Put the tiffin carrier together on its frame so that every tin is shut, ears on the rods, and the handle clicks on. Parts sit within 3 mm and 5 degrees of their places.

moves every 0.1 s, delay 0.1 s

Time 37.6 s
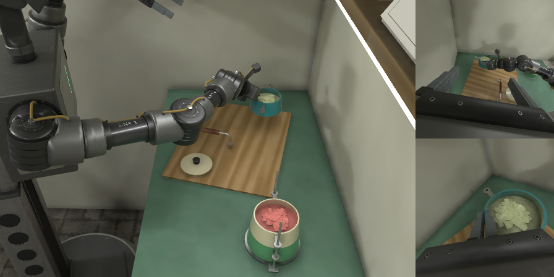C539 R542703571548556568576512436006e480662467 L470630586584551481478499402110e399557555

R486472476
R482467469
R481465463
R482467460499499500500
R485470456
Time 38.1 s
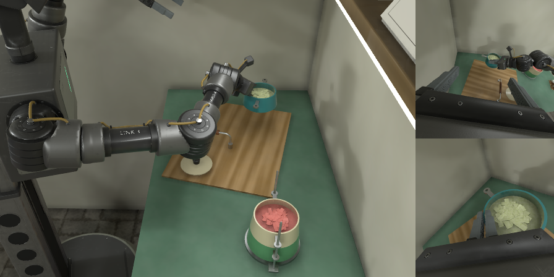C539 R533688556548555568576512436006e488659450 L470630586584551481478499402110e399557555

R488473453500498500500
R491478450500498500500
R494482447500498500500
R497486445500497500500
R499490445
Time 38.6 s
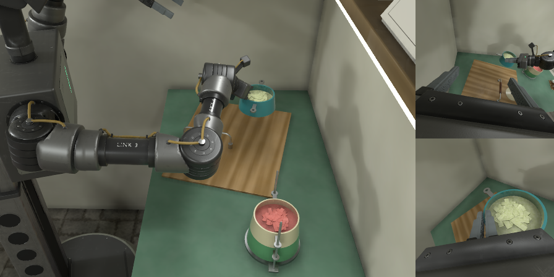C539 R528677531546555569578512438006e491654426 L470630586584551481478499402110e399557555

R501493445499497500500
R501494445
R501494444500497500500
R501494444500497500500
R502494444500497500500
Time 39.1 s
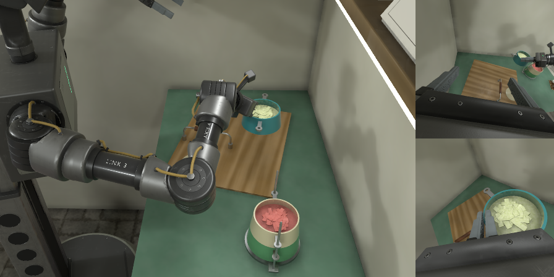C539 R528673503543556571580512442006e488654399 L470630586584551481478499402110e399557555

R502493445500498500500
R501494445500498500500
R501493444500497500500
R501494444
R501494445499498500500
